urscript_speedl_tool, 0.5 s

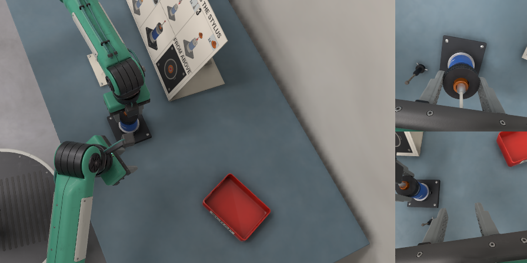R -59 1047 347, 41 86 30, 59 -1 -80, 46. L -66 1128 510, 0 100 0, 91 0 42, 55. Camera 1232, 10 92 38, 99 -11 0

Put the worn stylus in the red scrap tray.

speedl(in_tool([0.000, 0.000, 0.000, 0.00, 0.00, 0.00]), a=5) # right
rq_move(149) # right
speedl(in_tool([0.000, 0.000, 0.000, 0.00, 0.00, 0.84]), a=5) # left
rq_move(148) # left
